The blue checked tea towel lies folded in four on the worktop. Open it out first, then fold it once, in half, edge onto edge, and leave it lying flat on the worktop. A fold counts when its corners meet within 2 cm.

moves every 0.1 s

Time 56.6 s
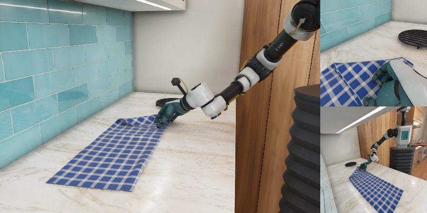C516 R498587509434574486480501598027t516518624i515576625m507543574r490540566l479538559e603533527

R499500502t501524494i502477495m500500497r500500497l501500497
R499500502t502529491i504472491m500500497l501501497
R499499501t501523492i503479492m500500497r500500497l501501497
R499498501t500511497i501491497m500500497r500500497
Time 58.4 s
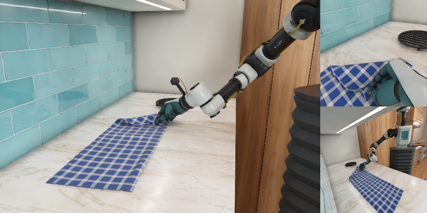C516 R497588512434574485480501598000t516540623i516556624m507545564r490543557l478541551e602529529

R499499501t500508498i501493498m499499502
R499499502t500514495i502487495r499500500l501500500
R499499503t501515494i503485494m500501498r500501498l500501498
R499499502t501516494
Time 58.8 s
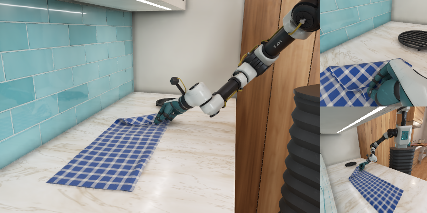C516 R497588513434574485480501598000t517540623i517555624m506544565r490543557l479541552e601528530

Rm500501498r500501498
R499497500501501500500i502485493l500500499
R499492500502504499500i501484493m500500499
R498486500502508499500t500516493
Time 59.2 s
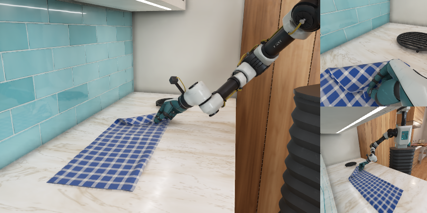C516 R497586514435575489483500599000t516541623i516555624m506545563r490543556l478542551e600528530

R497479501502512498500
R497479501502512497500i503484493
R498487500501507498500
R499495499
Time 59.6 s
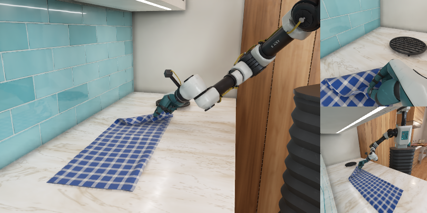C516 R496580515436577498496499600000t516541623i516555624m506545563r490543556l478541551e596528528

R500498499500501500500
hold
hold
R497487502501507498500
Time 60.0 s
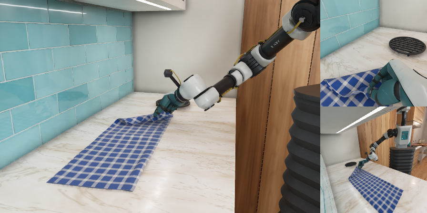C516 R496580516436577499497499600000t516541623i516555624m506545563r490543556l478541551e596529528

R494475505501514496500
R491467508500518494500
R490468511499518493500
R488468515497518493500
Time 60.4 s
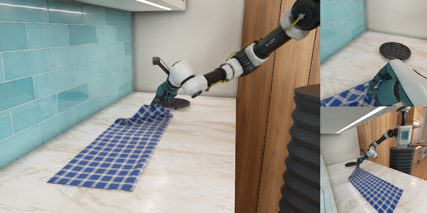C516 R493568520444582513521499598000t516541623i516555624m506545563r490543556l478541551e587528526

R487469518495518493500
R485471522493517494500
R483475526490515495500
R482482529487513496500
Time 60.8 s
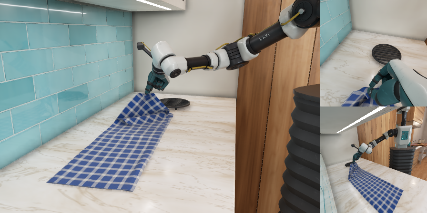C516 R486558530454588514542508590000t515541623i516555624m506545563r490543556l478541551e576521524

R482490530485511498500
R483499529483508500500
R486506527483506502500
R488511523482505504500
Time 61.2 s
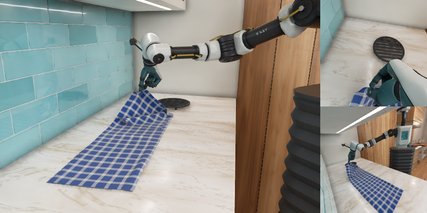C516 R480559540455589500551526582000t515541623i516555624m506545563r490543556l478541551e570514524

R491514520482504505500
R493515517483504506500
R495517515483503507500
R496518513483503509500
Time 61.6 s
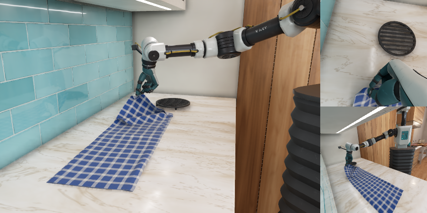C516 R475567548446582479552552568000t515541623i516555624m506545563r490543556l478541551e569510525

R497519512483503510500
R498519509484503510500
R499519507484503510500
R500518506485503511500
